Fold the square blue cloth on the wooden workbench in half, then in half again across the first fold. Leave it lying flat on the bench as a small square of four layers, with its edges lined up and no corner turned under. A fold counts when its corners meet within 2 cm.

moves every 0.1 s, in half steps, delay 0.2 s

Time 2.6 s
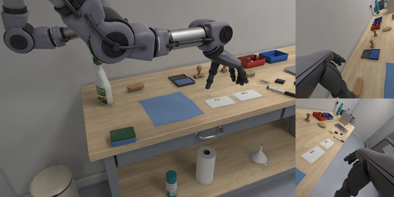C529 R562584421500600500595500531096t515488623i526605624m505606625r484606622l460602603e477522360 L474570497512599505463509407096t515512623i526395624m505394625r484394622l460398603e384536440

hold
B502496500
B506486500
B512473500
B518461499
B522452499
B525447500
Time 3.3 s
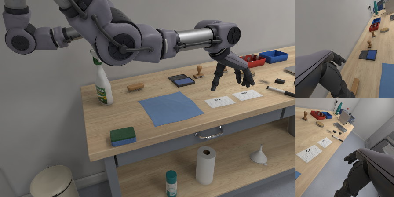C529 R569584413500600500595500531096t515488623i526605624m505606625r484606622l460602603e485522352 L481570489512599505463509407096t515512623i526395624m505394625r484394622l460398603e391536432

B525445500
B524447499
B521454499
B517464500
B511476500
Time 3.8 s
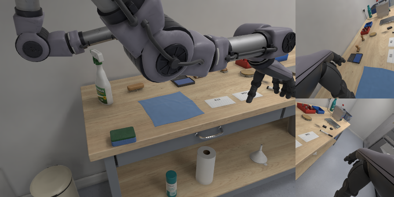C529 R589584392500600500595500531096t515488623i526605624m505606625r484606622l460602603e502522333 L501570468512599505463509407096t515512623i526395624m505394625r484394622l460398603e409536413

B505489500
B501497503
B501496509
B502491516
B503484523
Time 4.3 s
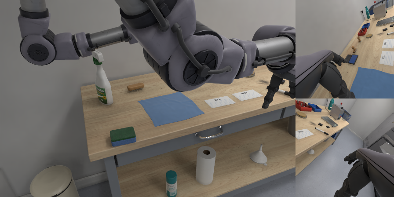C529 R595584386500600500595500532096t515488623i526605624m505606625r484606622l460602603e510522324 L506570462512599505464509407096t515512623i526395624m505394625r484394622l460398603e417536404

B505480530
B506475537
B507472543
B508468549
B509465554
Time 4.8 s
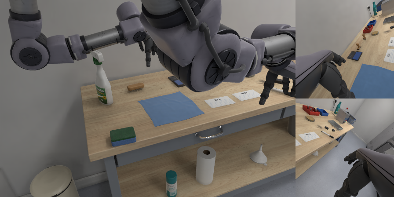C529 R594584393500600500591500542096t515488623i526605624m505606625r484606622l460602603e516522323 L498570459511599506474509404096t515512623i526395624m505394625r484394622l460398603e416536394

B510461559
B512457566
B513455570
B514453575
B514451576
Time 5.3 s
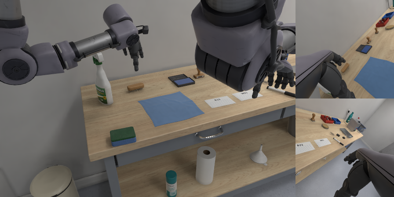C529 R591584407500600500580500560096t515488623i526605624m505606625r484606622l460602603e529522321 L483570450510599508495509401096t515512623i526395624m505394625r484394622l460398603e416536370

B514449579
B515448581
B516446586
B516445586
B516446584
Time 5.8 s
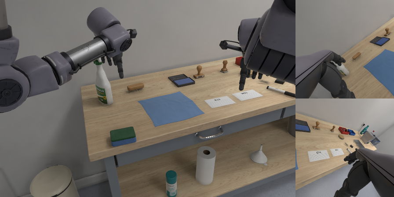C529 R583584424500600500559500581096t515488623i526605624m505606625r484606622l460602603e548522324 L467570434507599511524509403096t515512623i526395624m505394625r484394622l460398603e426536339

B517445586
B516446585
B516446584
B515447582
B515448581
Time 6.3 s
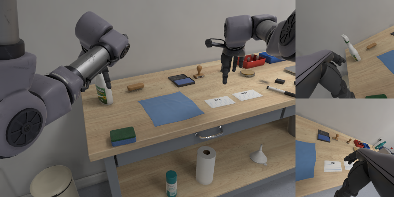C529 R567584440500600500527500596096t515488623i526605624m505606625r484606622l460602603e570522336 L454570410503599513556509418096t515512623i526395624m505394625r484394622l460398603e451536304

B514450578
B513453573
B513455570
B512459565
B510462561
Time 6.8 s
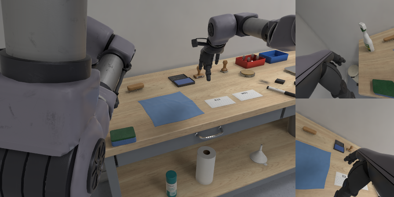C529 R552584448500600500502500600096t515488623i526605624m505606625r484606622l460602603e580522347 L451570390500599513575509435096t515512623i526395624m505394625r484394622l460398603e473536288

B509464557
B508467550
B508471544
B506475538
B505480532
